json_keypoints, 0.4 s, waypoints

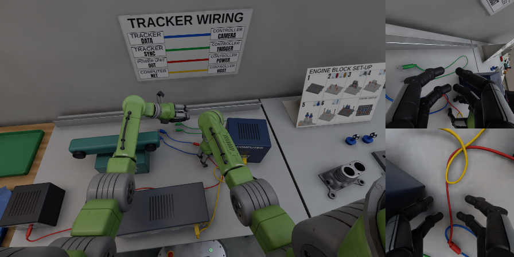R 485 -131 867, -10 -5 -99, -47 88 0, 60, tips 18 -39 147, 18 38 147, -18 21 146, -18 -22 146. L 649 -26 993, 29 -71 -64, -25 -70 67, 20, tips 18 18 146, 18 -18 147, -18 -3 144, -18 15 146. Base. Head -6 55. Camera 107 -8 1663, 57 -6 -82, -11 -99 0
{"right": {"points": [496.5, -124.8, 986.3, 503.6, -166.5, 867.1, 465.8, -95.7, 867.1], "thumb": [18.3, -38.7, 146.8], "index": [18.4, 37.5, 146.9], "middle": [-18.4, 21.2, 146.5], "ring": [-18.4, -21.5, 146.1]}, "left": {"points": [613.3, 59.4, 1069.5, 643.5, -39.9, 1006.2, 653.6, -11.9, 979.6], "thumb": [18.4, 17.9, 146.4], "index": [18.4, -18.0, 147.0], "middle": [-18.4, -3.4, 144.0], "ring": [-18.4, 14.7, 145.6]}, "base": [0.0, 0.0, 0.000], "head": [-0.106, 0.958]}

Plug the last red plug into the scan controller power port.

{"right": {"points": [494.8, -124.3, 982.2, 502.6, -165.5, 862.8, 465.0, -94.9, 862.8], "thumb": [18.3, -38.2, 147.0], "index": [18.4, 37.8, 147.0], "middle": [-18.4, 21.6, 146.3]}, "left": {"points": [612.3, 60.1, 1070.1, 642.5, -39.3, 1006.8, 652.6, -11.4, 980.3], "index": [18.4, -17.2, 147.1], "middle": [-17.4, -3.1, 143.9], "ring": [-19.4, 14.0, 145.6]}, "base": [0.0, 0.2, 0.000], "head": [-0.106, 0.957]}
